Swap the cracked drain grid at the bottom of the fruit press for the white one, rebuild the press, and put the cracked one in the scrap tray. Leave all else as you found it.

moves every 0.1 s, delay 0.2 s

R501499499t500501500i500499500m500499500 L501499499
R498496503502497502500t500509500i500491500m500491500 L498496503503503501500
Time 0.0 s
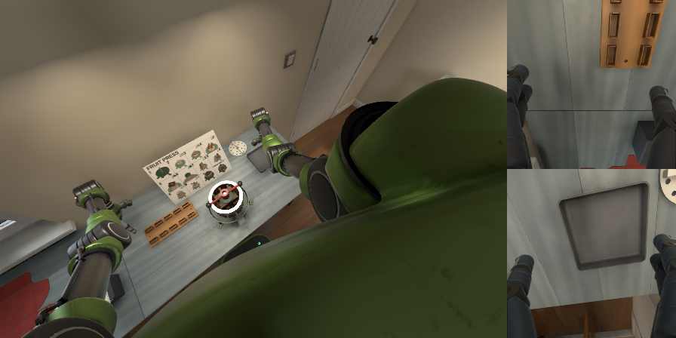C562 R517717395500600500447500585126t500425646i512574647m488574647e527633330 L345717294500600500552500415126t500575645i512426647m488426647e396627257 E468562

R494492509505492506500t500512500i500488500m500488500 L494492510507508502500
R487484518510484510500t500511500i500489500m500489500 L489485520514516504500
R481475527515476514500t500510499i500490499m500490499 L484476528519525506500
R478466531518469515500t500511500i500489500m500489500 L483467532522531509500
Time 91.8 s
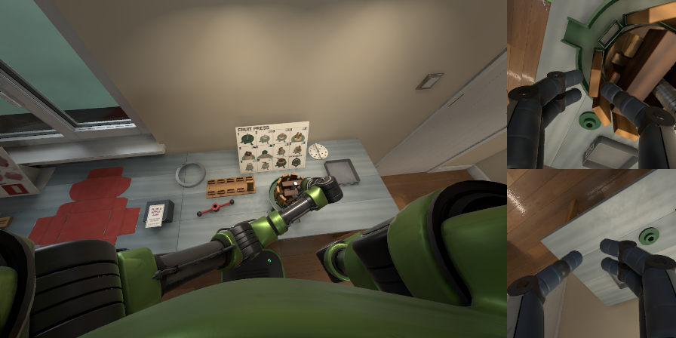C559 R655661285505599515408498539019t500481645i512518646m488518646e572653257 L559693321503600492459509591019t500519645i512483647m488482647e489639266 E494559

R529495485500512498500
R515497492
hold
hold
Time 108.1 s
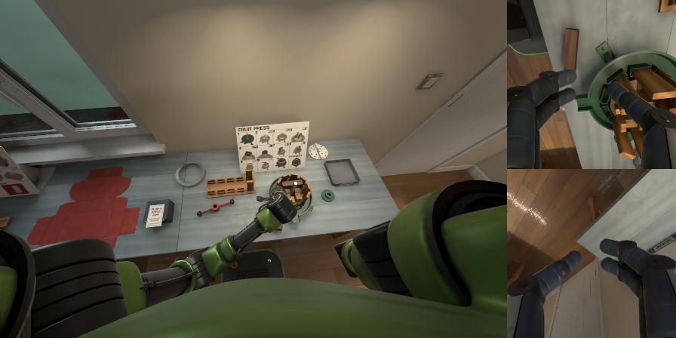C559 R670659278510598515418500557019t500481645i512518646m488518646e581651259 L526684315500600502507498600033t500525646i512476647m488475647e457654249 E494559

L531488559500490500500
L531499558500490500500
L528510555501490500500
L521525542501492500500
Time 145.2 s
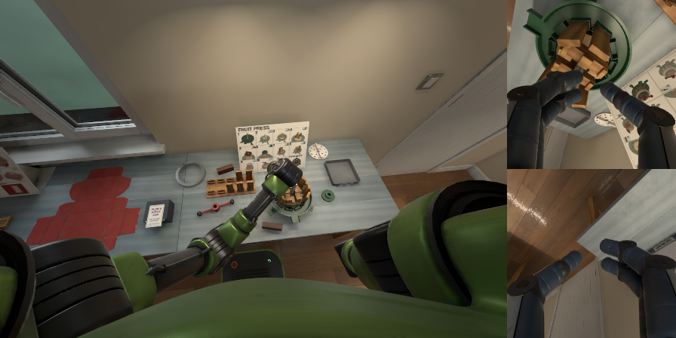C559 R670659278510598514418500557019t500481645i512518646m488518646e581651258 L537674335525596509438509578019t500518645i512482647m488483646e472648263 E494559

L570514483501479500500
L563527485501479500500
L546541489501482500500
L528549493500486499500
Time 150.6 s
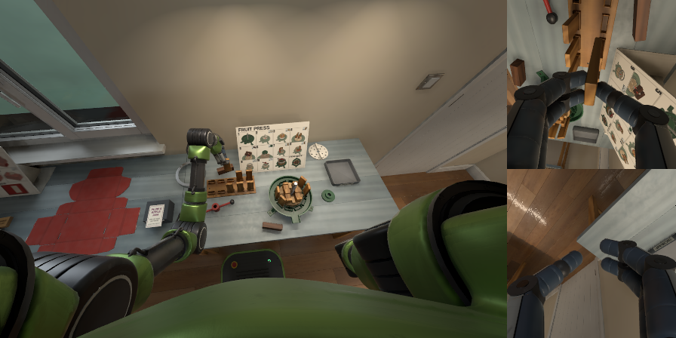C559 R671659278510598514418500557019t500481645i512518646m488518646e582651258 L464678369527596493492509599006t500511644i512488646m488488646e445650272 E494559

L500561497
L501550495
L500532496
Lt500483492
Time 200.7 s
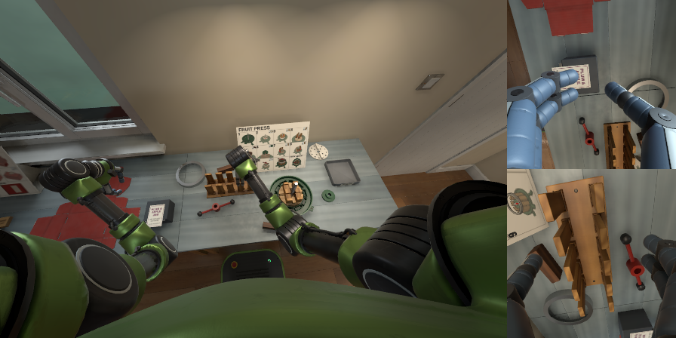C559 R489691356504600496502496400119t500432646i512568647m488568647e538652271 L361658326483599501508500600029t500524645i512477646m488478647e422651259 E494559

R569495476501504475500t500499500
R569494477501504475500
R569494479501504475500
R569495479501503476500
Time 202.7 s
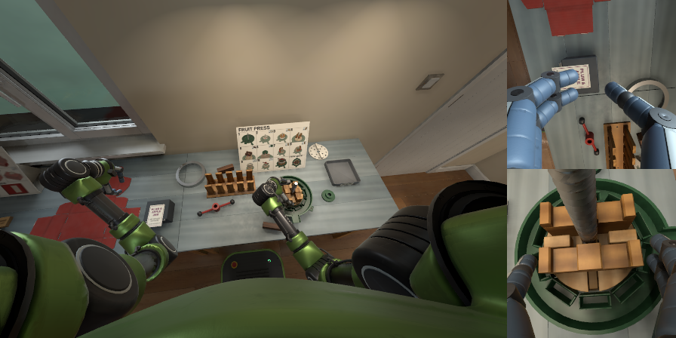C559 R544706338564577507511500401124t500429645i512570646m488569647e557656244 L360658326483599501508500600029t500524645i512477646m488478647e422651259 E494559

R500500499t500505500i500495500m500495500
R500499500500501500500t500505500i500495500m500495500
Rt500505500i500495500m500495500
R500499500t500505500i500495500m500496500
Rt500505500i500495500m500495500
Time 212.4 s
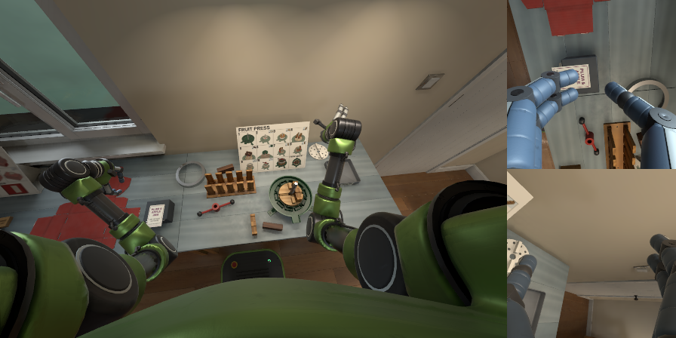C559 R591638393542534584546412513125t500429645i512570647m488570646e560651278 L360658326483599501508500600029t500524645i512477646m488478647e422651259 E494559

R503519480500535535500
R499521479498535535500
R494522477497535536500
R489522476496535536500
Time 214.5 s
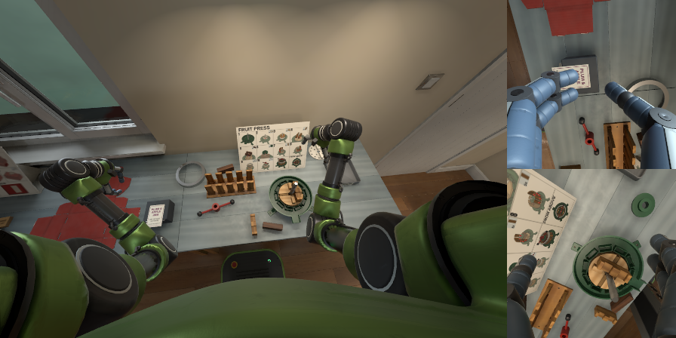C559 R572660367511599509562500421124t500429645i512570647m488570646e560651277 L360658326483599501508500600029t500524645i512477646m488478647e422651259 E494559

R490525474490516515500
R489527472490517516500
R490527471491517517500
R490528470492516517500
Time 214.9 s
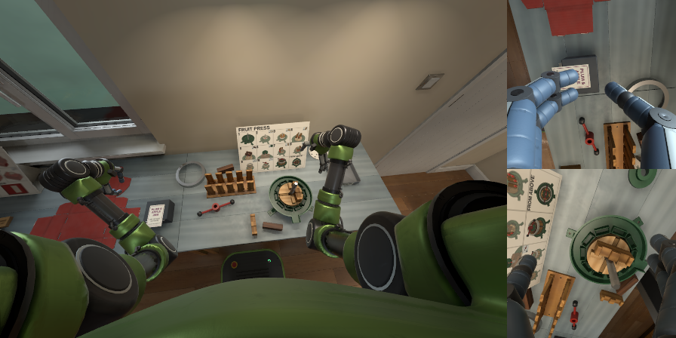C559 R568667360498600499549500413124t500429645i512570647m488570646e559653272 L360658326483599501508500600029t500524645i512477646m488478647e422651259 E494559

R490528469493516517500
R489528469493516518500
R489530470494517518500
R489532470495517518500
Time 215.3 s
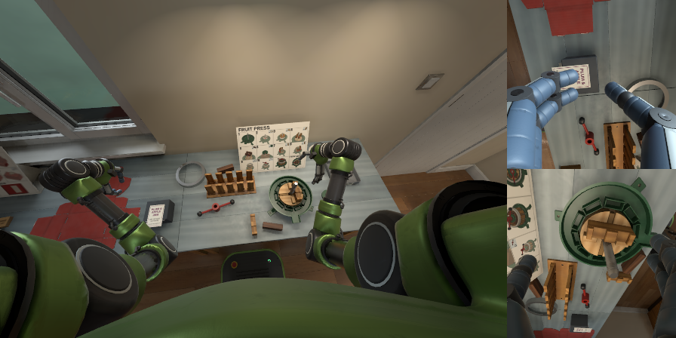C559 R565676351479597493533500406124t500429645i512570647m488570646e558655262 L360658326483599501508500600029t500524645i512477646m488478647e422651259 E494559

R490539472496516518500
R490544474497514516500
R492549482498510512500
R495551489
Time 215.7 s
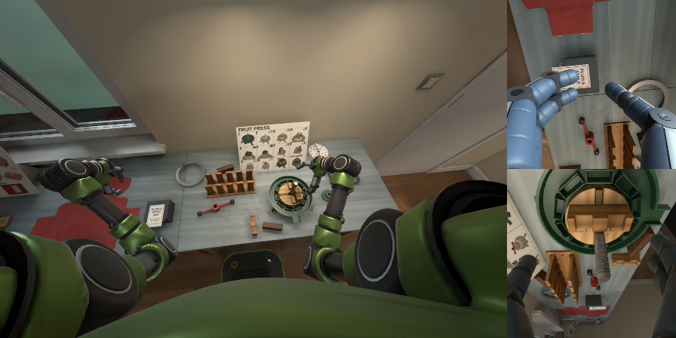C559 R561687342459591494516500401124t500429645i512570647m488570646e554656251 L360658326483599501508500600029t500524645i512477646m488478647e422651259 E494559

R498547495
R500540497
R500527498
hold
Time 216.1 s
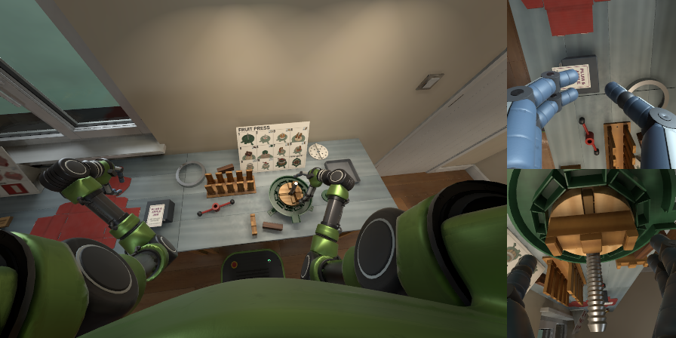C559 R559702340453588495511500401124t500429645i512570647m488570646e552656246 L360658326483599501508500600029t500524645i512477646m488478647e422651259 E494559

hold
hold
hold
hold
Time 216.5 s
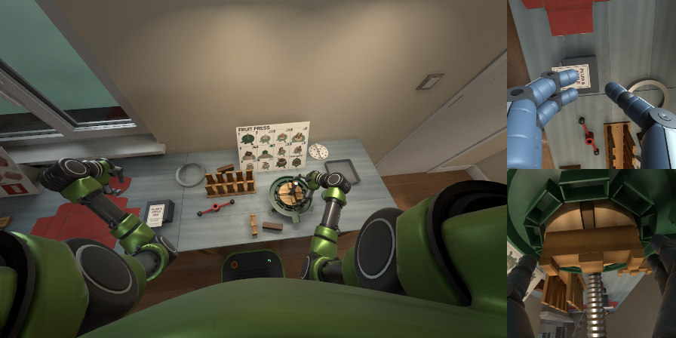C559 R559706340453588495511500401124t500429645i512570647m488570646e552656246 L360658326483599501508500600029t500524645i512477646m488478647e422651259 E494559

R501500500500501500500t500506500i500495500m500495500
hold
R500500499t500506500m500495500
Rt500506500i500496500m500495500
Rt500506500i500496500m500495500
Rt500506500i500496500m500495500
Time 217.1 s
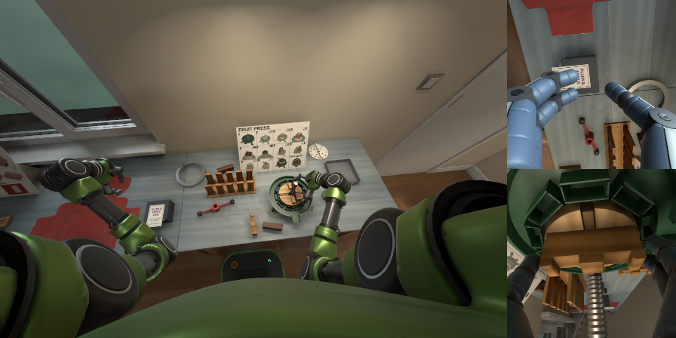C559 R559706340453588495510500401113t500435645i512565647m488565647e552656246 L360658326483599501508500600029t500524645i512477646m488478647e422651259 E494559

Rt500506500i500496500m500495500
Rt500506500i500496500m500495500
Rt500500501i500496500m500499500
Rt500506501m500495501
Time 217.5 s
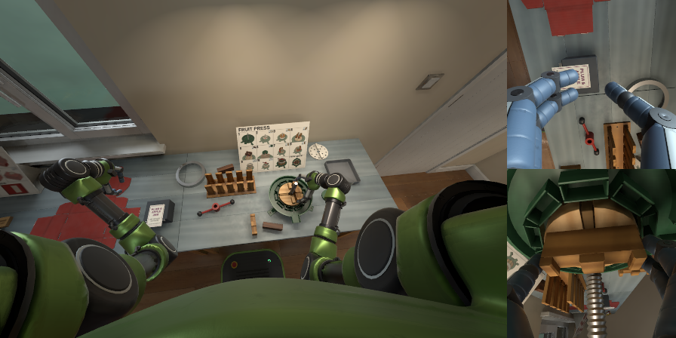C559 R559706340453588495510500401102t500441645i512560647m488560646e552656246 L360658326483599501508500600029t500524645i512477646m488478647e422651259 E494559

R501497499t500518501i500489502m500487502
R501494499t500530499i500481502m500479502
R504484500t500531498i500478501m500476501
R509475501i500476501m500474501
R525473505i500475501
R543477509m500473501
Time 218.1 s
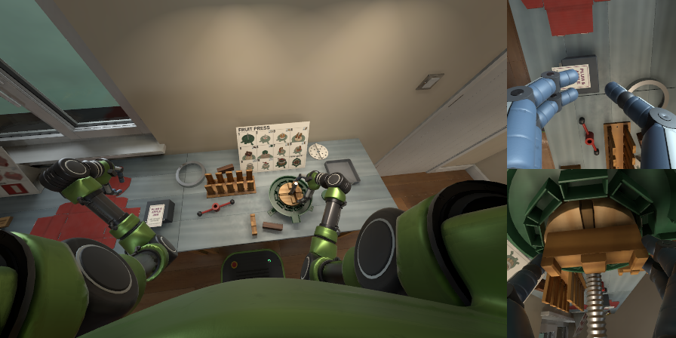C559 R559703340453588495510500400098t500445645i512560647m488560646e552656246 L360658326483599501508500600029t500524645i512477646m488478647e422651259 E494559

R558487513
R566499515
R564516513
R557533511
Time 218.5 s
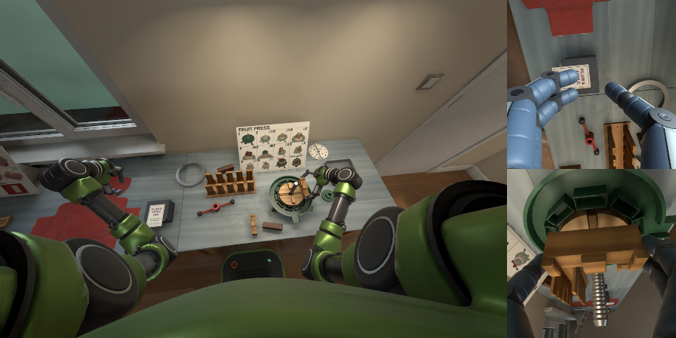C559 R572697343453588496510500400098t500445645i512560647m488560647e557656255 L360658326483599501508500600029t500524645i512477646m488478647e422651259 E494559

R544549507
R531559506
R519561503
R509557501
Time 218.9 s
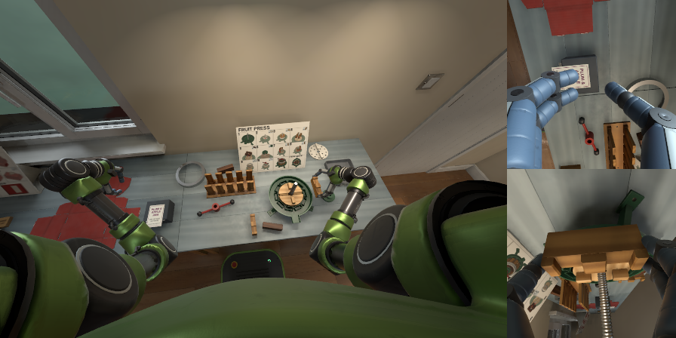C559 R589707346453588495510500401098t500445645i512560647m488560647e565654264 L360658326483598501508500600029t500524645i512477646m488478647e421651259 E494559

R504544500
R501531498
R501517498
R500508498
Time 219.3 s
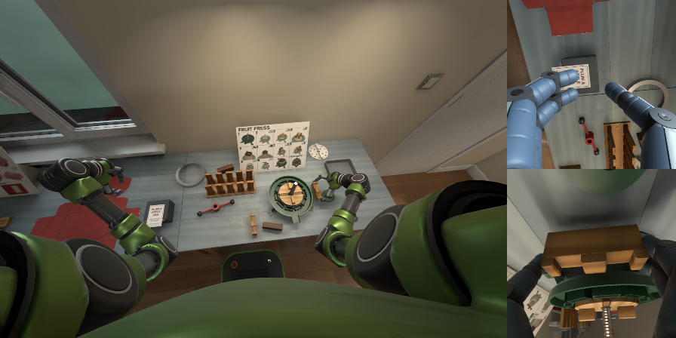C559 R592724347453588495510500401098t500445645i512560647m488560647e568653267 L360658326483599501508500600029t500524645i512477646m488478647e421651259 E494559

hold
hold
hold
hold
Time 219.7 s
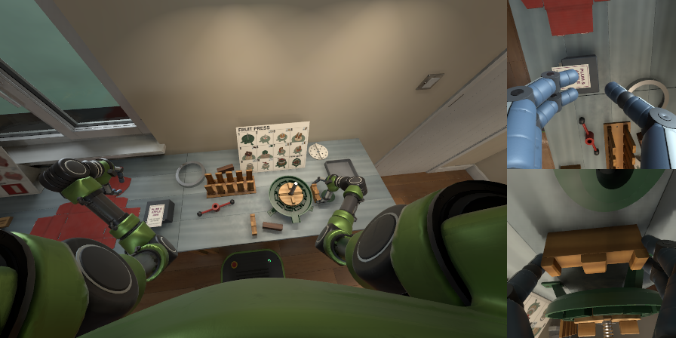C559 R592728347453588495510500401098t500445645i512560647m488560647e568653268 L360658326483598501508500600029t500524645i512477646m488478647e421651259 E494559

Rt500515500i500487501m500487501 L513502501500503500500
R500498500t500499500i500500501m500500501 L528505502500506499500
Rt500499500i500502500m500502500 L547508504500510499500
Rt500498500i500503500m500503500 L560510504499513499500
R500498499t500497500i500503500m500503500 L568512505499514498500
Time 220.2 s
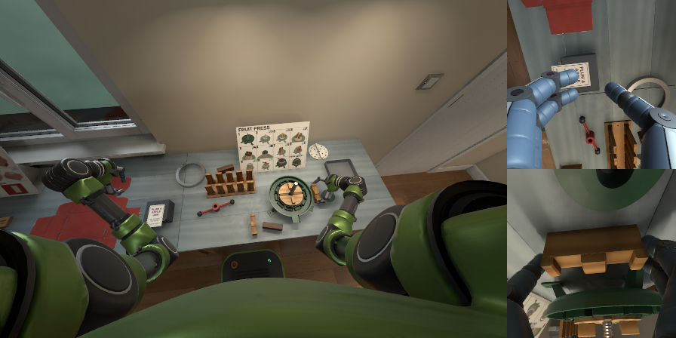C559 R592728347453588495510500401101t500443645i512561647m488561647e568653268 L365659326483599502511500599029t500524645i512477646m488478647e425652257 E494559

R500495499t500489500i500508500m500507500 L572513506499515498500
R500485498t500487500i500510500m500510500 L572513507499515498500
R499474499t500489500i500506500m500505500 L572513507499515498500
R499463499500499500500i500501500 L572512507498515498500
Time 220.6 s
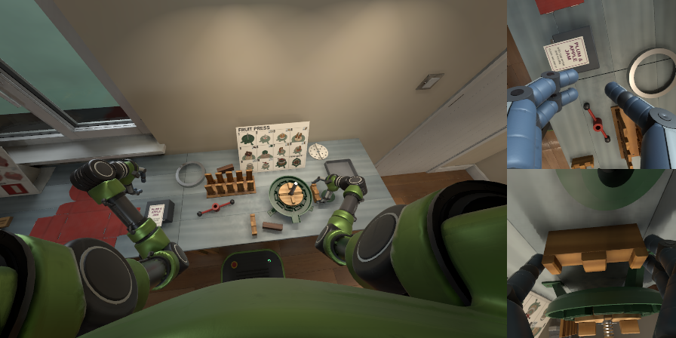C559 R592727347453588495510500401114t500437645i512567647m488567647e568653267 L385663328485599503526501597029t500524645i512477646m488478647e434655251 E494559

R500454500500499498500i500498500 L572510508498515498500
R500444504501496494500 L572510508498516498500
R501435509502493489500 L573509508499516498500
R501432514503490484500 L574510509499516497500
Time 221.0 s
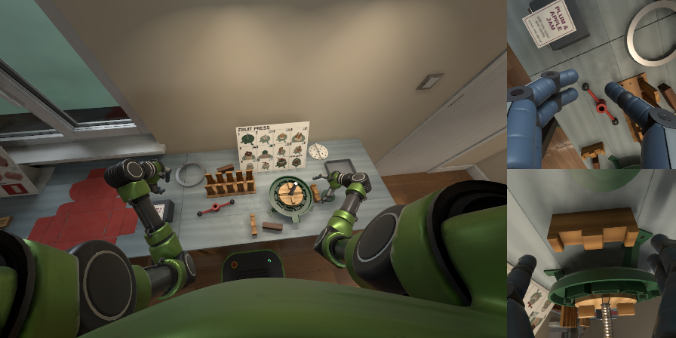C559 R592716347455589495511500401125t500428645i512570647m488570647e566654265 L408667331486599503541503591029t500524645i512477646m488478647e440656246 E494559

R502432517504489481500 L575510509499515497500
R503435518504488479500 L575511510498515498500
R504438518505488478500 L574511510498515498500
R503438517506487478500 L574511509498515498500
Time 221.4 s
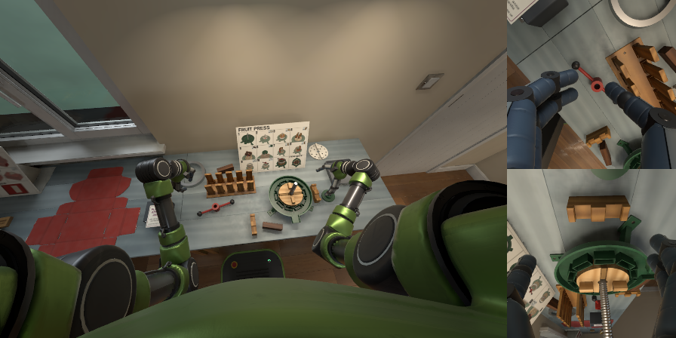C559 R593695352471595495521501402125t500428645i512570647m488570647e565653267 L431670334488599503556504583029t500524645i512477646m488478647e442656243 E494559

R503438516507487479500 L574511509499515498500
R503437515508487479500 L575512509499516498500
R503439515508488480500 L575512508498516498500
R502447513508489483500 L574512508498516498500
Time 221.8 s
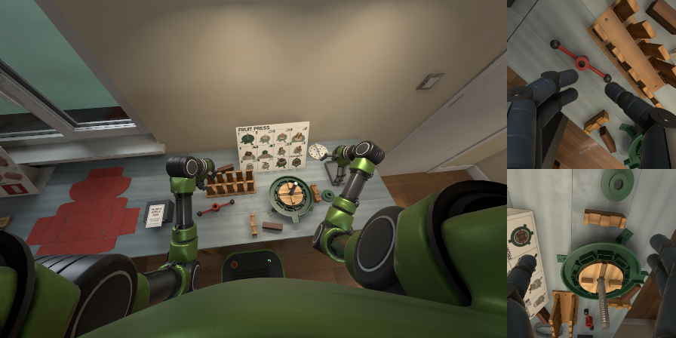C559 R595676357495600498534500406125t500428645i512570647m488570647e565652272 L454674337490599503569505573029t500524645i512477646m488478647e444656246 E494559

R502459510506491486500 L572512508498515499500
R505474506505492488500 L572513508498515499500
R508485504503492489500 L573512508498515499500
R513492503502490487500 L574512508498515498500
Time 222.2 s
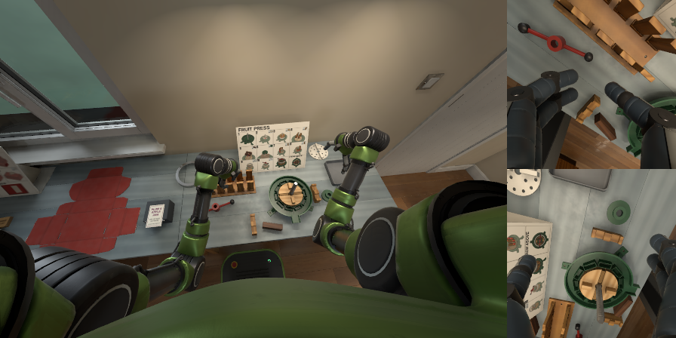C559 R596661361513599507545500411125t500428645i512570647m488570647e566651276 L477678339491600502580506560029t500524645i512477646m488478647e447655252 E494559

R517494504502487485500 L575511509498515498500
R520494504502485483500 L575510509498516499500
R521494505502484482500 L574509509498516499500
R521493506502484481500 L574509508498516499500
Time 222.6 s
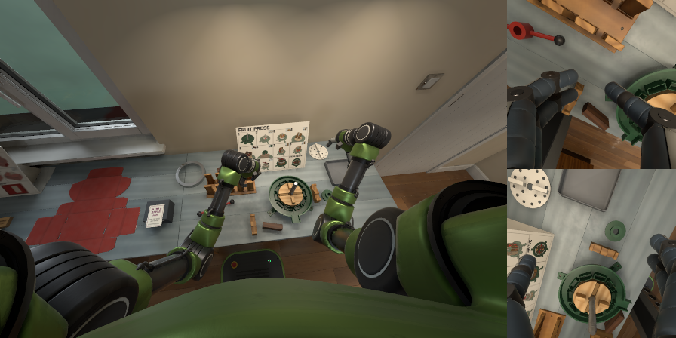C559 R601658363526596511554495416125t500428645i512570647m488570647e566651276 L500682342491600501589507546029t500524645i512477646m488478647e454652261 E494559

R520491506502484481500 L573510508499515499500
R518490506502484481500 L573512508499515499500
R517490507501483482500 L571516508499515499500
R516490507501483482500 L568523508498514500500
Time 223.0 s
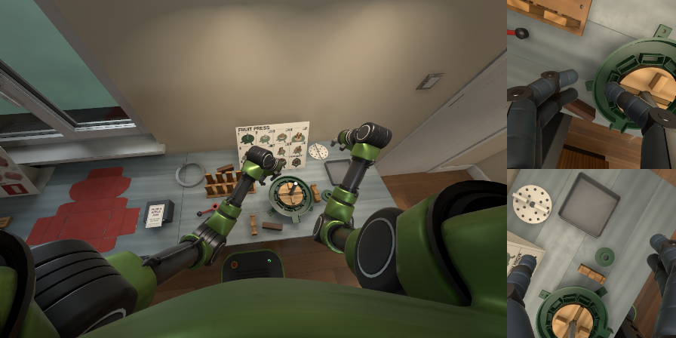C559 R608656365542589519566485426125t500428645i512570647m488570647e566651276 L523685345491600500595508530029t500524645i512477646m488478647e465647271 E494559

R515490508500483482500 L563531508498513500500
R514490508500484481500 L548540506499510499500
R512490507500484482500 L531547504500507499500
R507492505500488487500 L515547502
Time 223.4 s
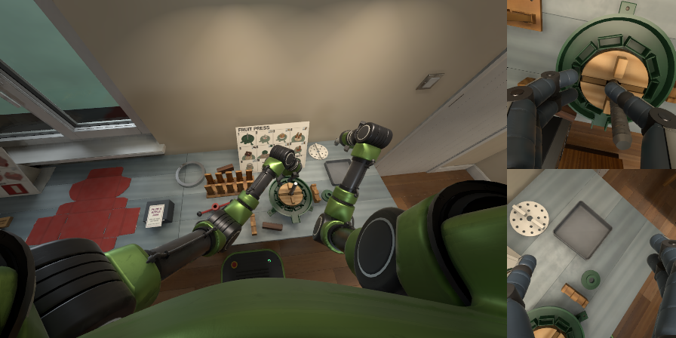C559 R613653368554580528574472439125t500428645i512570647m488570647e565651276 L544693347490600499598510515029t500524645i512477646m488478647e478639280 E494559

R503494502 L506540501
L501527500
hold
hold
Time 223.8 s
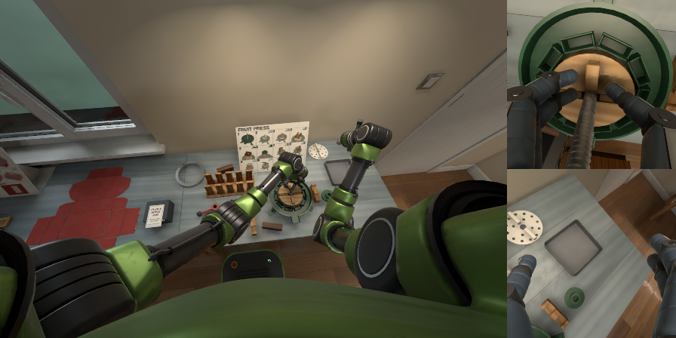C559 R616651370560572535577461449125t500428645i512570647m488570647e565651276 L550707348491600499599509511029t500524645i512477646m488478647e481635282 E494559

hold
hold
hold
hold
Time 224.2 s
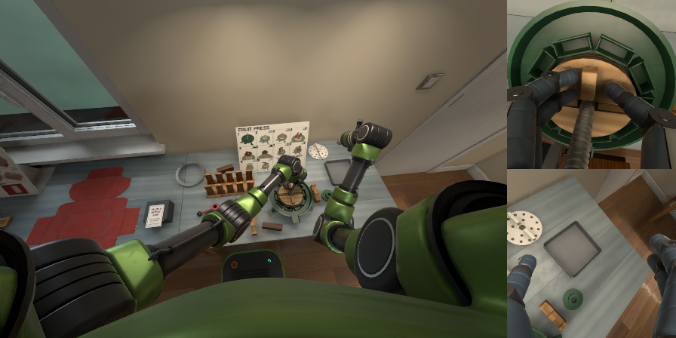C559 R616651370560572535577461449125t500428645i512570647m488570647e565651276 L550709348491600500599509511029t500524645i512477646m488478647e481635282 E494559

hold
R498499498 L498499499
hold
R497498498
R498498498 L498499499
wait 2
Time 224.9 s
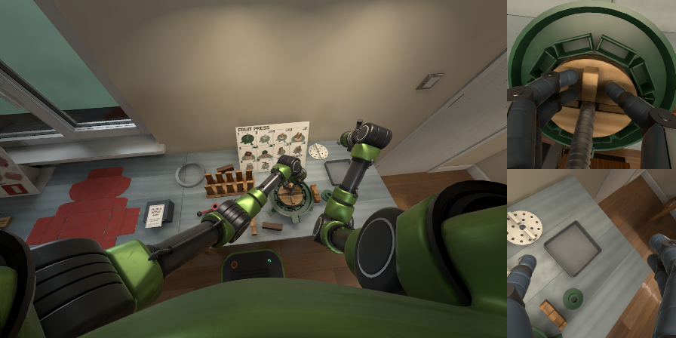C559 R616650370560572535577461449125t500428645i512570647m488570647e565651276 L550709348491600500599509511029t500524645i512477646m488478647e481636282 E494559

hold
L498500500t500496500i500504500m500505500
R499499499 L498501501499501500500t500495500m500506500
Lt500495500i500505500m500506500
Lt500495500i500505500m500506499
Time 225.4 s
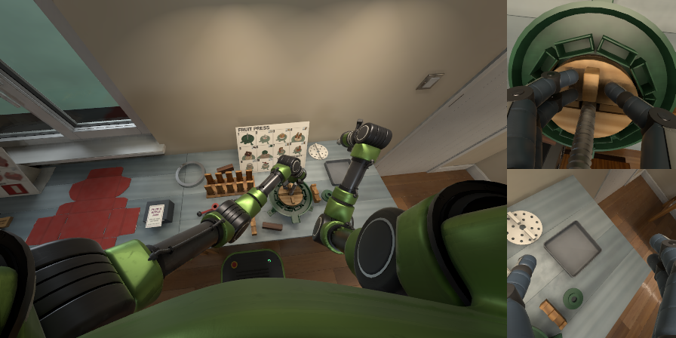C559 R616650370560572535577461449125t500428645i512570647m488570647e565651276 L550710348491600499599509511023t500521645i512480646m488481647e481635283 E494559

Lt500495500i500505500m500506499
L499499499t500495500i500505500m500506500
Lt500498500i500505500m500501500
Lt500501500i500505500
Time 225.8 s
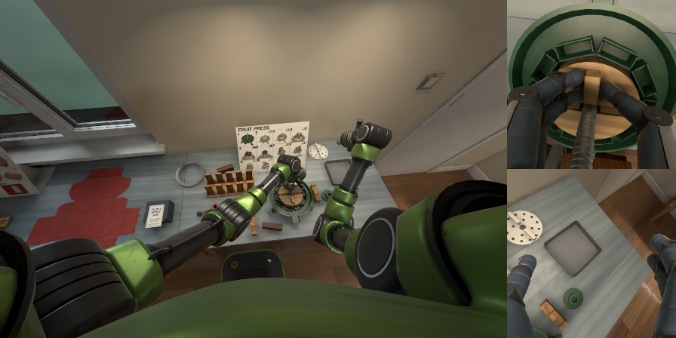C559 R616650370560572535577461449125t500428645i512570647m488570647e565651276 L550710349491600499599509510014t500516646i512485647m488486647e481635283 E494559

Lt500490496i500506498m500508497
R499499499500499499500 L499499499t500481491i500512494m500515493
R502496502500495494500 L499498499t500473486i500517491m500520491
R505492505500490489500 L499494499t500475487i500518492m500520491
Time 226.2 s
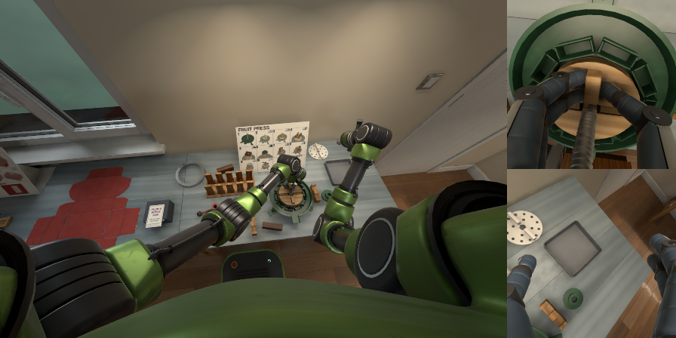C559 R616650370560572535577461449125t500428645i512570647m488570647e565651276 L550710349491600499599509510011t500515645i512487647m488487647e481635283 E494559

R507489507499486485500 L498485499i500518492
R507487508499484483500 L498475501t500477488
R507487509498483482500 L495469509
R506487509498483482500 L489468517500502500500
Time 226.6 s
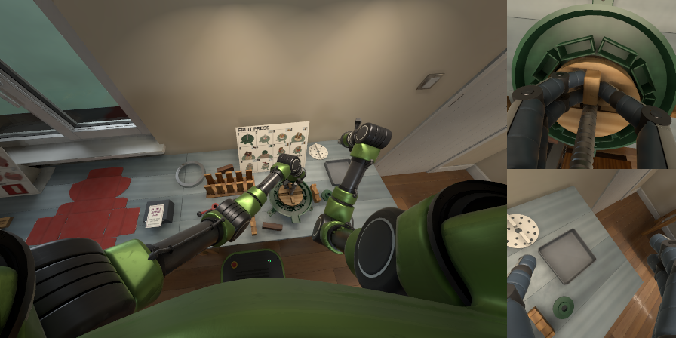C559 R618648372564564542576450459125t500428645i512570647m488570647e565651276 L550707349491600499599509510010t500514644i512487646m488487646e481635283 E494559

R505487509498483482500 L472470523500506500500
R503487509498483482500 L454474525500510500500
R502488509497483482500 L438478520500514500500
R500488509497483482500 L429483512500516500500
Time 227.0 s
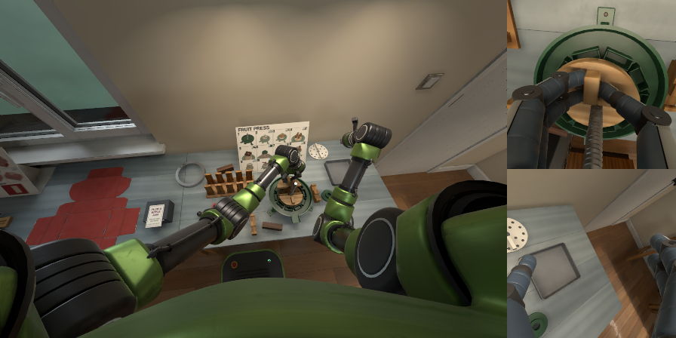C559 R620644376566552553572435474125t500428645i512570647m488570647e565651276 L543698355491600499599509505010t500514644i512487646m488487646e478635285 E494559

R499489508497483483500 L427485498500518500500
R499489507496483483500 L428487484500519500500
R498490507496483483500 L435487468500519500500
R498491507496482483500 L441490455500519501500
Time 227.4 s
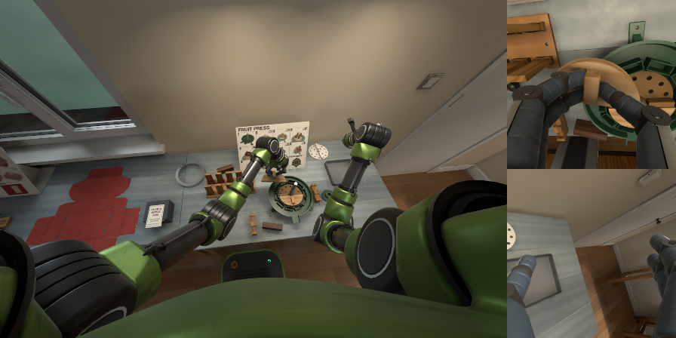C559 R621640379565542564562422489125t500428645i512570647m488570647e565651276 L522693357492600501599508487010t500514644i512487646m488487646e467641282 E494559

R496492507496482483500 L449499447500517501500
R495492507495482483500 L456511444500516501500
R494493506495483483500 L464531452499513501500
R493493505494483483500 L473549463499510501500
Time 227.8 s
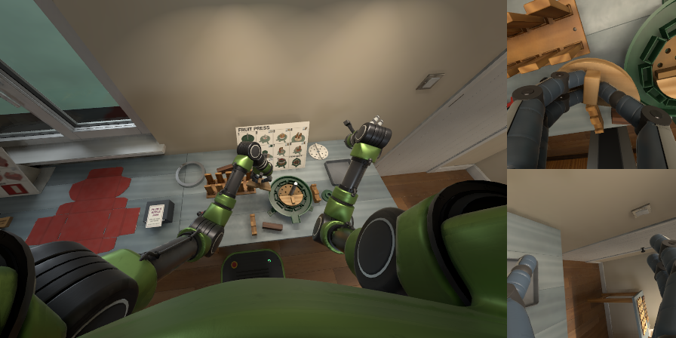C559 R620638382558534574547412504125t500428645i512570647m488570647e565651276 L505692343492600504595508469010t500514644i512487646m488487646e457650269 E494559

R493495505494483484500 L482564475
R492496505494482484500 L488570484499504500500
R492497506494482484500 L493568491
R492498505494482484500 L496560495500501500500
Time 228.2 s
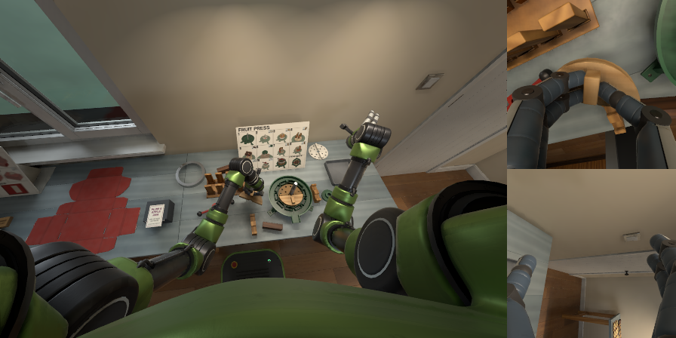C559 R618636385549530582529406517125t500428645i512570647m488570647e566651277 L498709334492600503591509460010t500514644i512487646m488487646e452653260 E494559

R492499504493483484500 L498545497
R492499502493484485500 L498531497
R493499501495488489500 L499517498
hold
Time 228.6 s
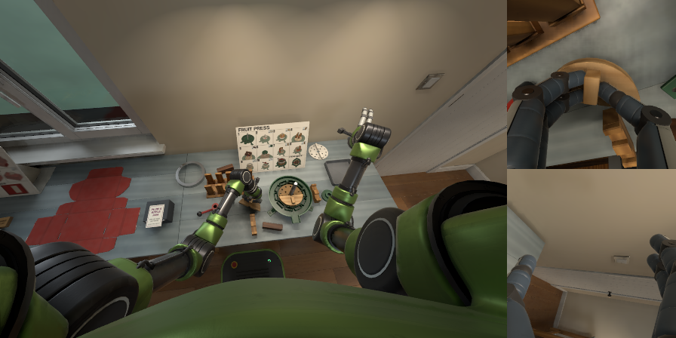C559 R616636386538528588508404527125t500428645i512570647m488570647e566651276 L497725333492600503591509460010t500514644i512487646m488487646e452653260 E494559

R497499499499497497500
L499500499
hold
hold
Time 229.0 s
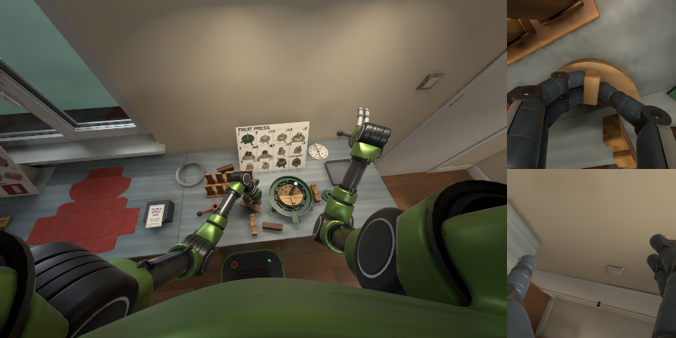C559 R614636387534529590501405530125t500428645i512570647m488570647e565651276 L497727333492600503591509460010t500514644i512487646m488487646e452653260 E494559

R494501499495489491500t500505501i500496500m500496500 Lt500478489
R489503500490479482500t500513501i500488500m500488500
R484507498486470474500t500513500m500488500
R482509495483467471500t500511500i500489500m500489500
R482513491481465471500t500510500i500489500m500489500
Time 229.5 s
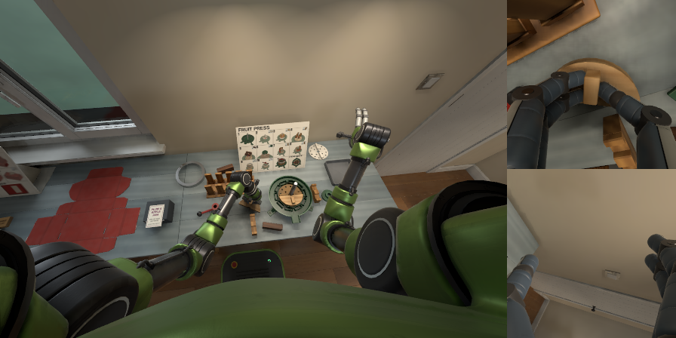C559 R613637387526531592487407535110t500436646i512562647m488563647e566651277 L497727333492600503591509460010t500514644i512487646m488487646e452653260 E494559

R484515488480465471500t500511500i500489500m500489500
R486518484479465472500t500511500i500489500m500489500
R488520480478465472500t500511500i500489500m500489500
R491521476477465473500t500511500i500489500m500488500
